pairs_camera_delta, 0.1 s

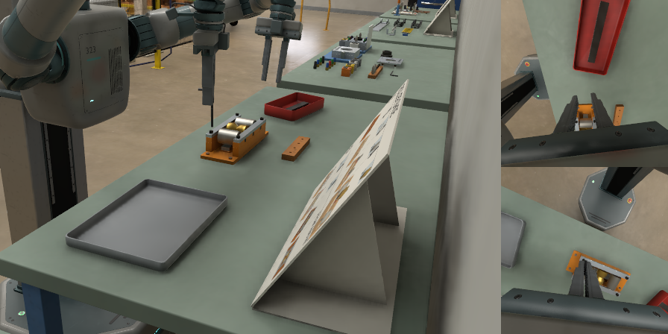R -101 -162 1206, -5 91 41, 11 -40 91, 4. L 62 -261 1477, -15 98 15, 96 18 -21, 32. Base. Camera 467, 5 -92 -39

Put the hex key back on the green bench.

R: position x=+6 y=-11 z=+2 rotation rx=+4.1 ry=-11.8 rz=-7.4 grip=-4 | L: position x=-33 y=+12 z=-71 rotation rx=-14.0 ry=+0.3 rz=+5.0 | base forward=+0 left=+0 turn_left=+0.0
